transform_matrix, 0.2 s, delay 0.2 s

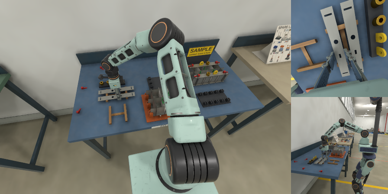R 546 200 34, 0 0 -100, 100 -2 0, 35. Base. Camera -8 120 728, 58 -12 -81, -20 -98 0
matrix: 0.019 1.000 0.003 0.546 1.000 -0.019 0.002 0.200 0.002 0.003 -1.000 0.034; gripper: 0.035
base: 0.000 0.000 0.000

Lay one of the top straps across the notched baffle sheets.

matrix: 0.019 1.000 0.002 0.546 1.000 -0.019 0.002 0.199 0.002 0.002 -1.000 0.046; gripper: 0.000
